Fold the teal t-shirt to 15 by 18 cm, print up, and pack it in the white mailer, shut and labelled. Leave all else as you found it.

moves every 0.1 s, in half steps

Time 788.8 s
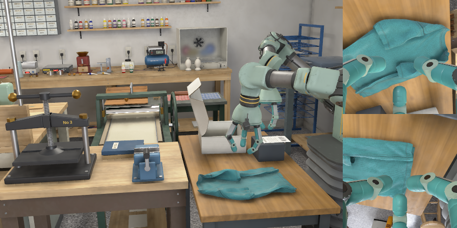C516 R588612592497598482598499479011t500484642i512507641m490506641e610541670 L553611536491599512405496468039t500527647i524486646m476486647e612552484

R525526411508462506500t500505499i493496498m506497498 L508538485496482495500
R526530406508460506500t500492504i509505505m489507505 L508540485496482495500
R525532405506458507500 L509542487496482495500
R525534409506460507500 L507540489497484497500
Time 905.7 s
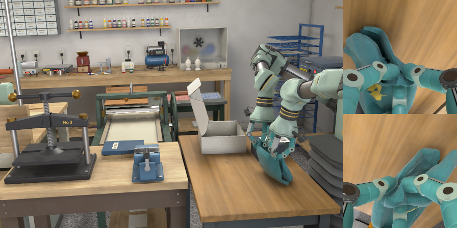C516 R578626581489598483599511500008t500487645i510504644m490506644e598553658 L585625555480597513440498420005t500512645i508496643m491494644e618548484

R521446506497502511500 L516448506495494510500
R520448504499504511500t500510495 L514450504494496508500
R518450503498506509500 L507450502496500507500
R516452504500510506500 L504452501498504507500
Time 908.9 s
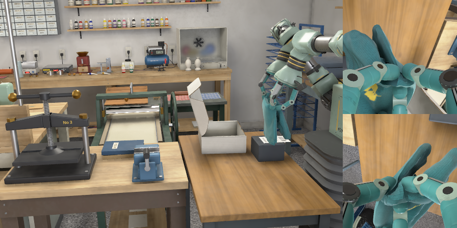C516 R588586600464593489588530464008t500487645i510504644m490506644e621528677 L586586573464592513429482432005t500512645i508496643m491495644e635531502

B497438499
B497433500
B496430500
B496429500
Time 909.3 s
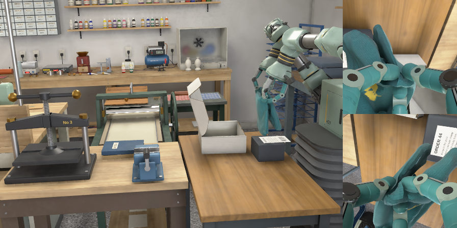C516 R586586627464593489588530464008t500487645i510504644m490506644e620528703 L585586600464592513429482432005t500512645i508496643m491495644e634531529

B496430499
B497432499
B497436500
B497441500
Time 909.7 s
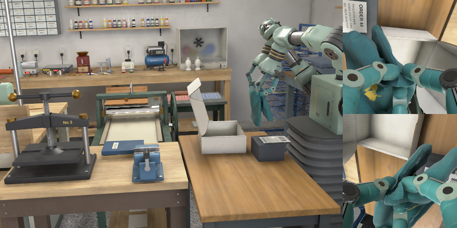C516 R586586657464592489588530464008t500487645i510504644m490506644e619528731 L585586630464592512429481432005t500512645i508496643m491495644e633531557

B497448500
B498456499
B498466500
B499476500
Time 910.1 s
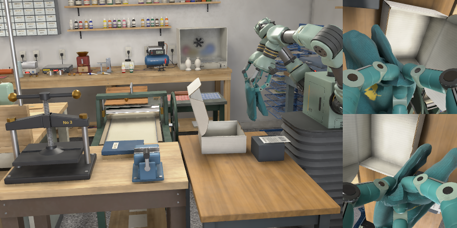C516 R585586676464592489588530463008t500487645i510504644m490506644e619528750 L584586649464592512429481432005t500512645i508496643m491495644e632531575

B499486500
hold
hold
hold
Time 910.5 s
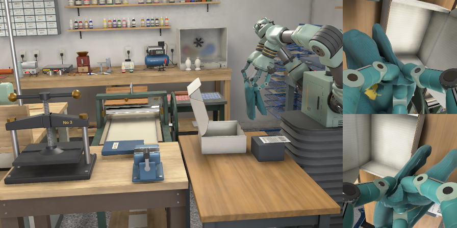C516 R585586678464593489588530464008t500487645i510504644m490506644e619528753 L584586651464592513429482432005t500512645i508496643m491495644e632532579

hold
hold
hold
hold
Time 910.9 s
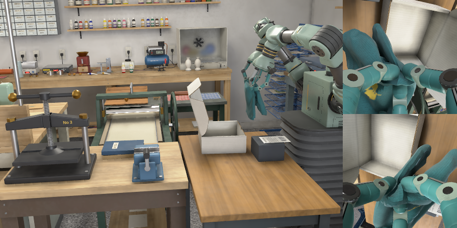C516 R585586678464593489588530464008t500487645i510504644m490506644e619528754 L584586651464592513429482432005t500512645i508496643m491495644e632531579

hold
hold
hold
hold
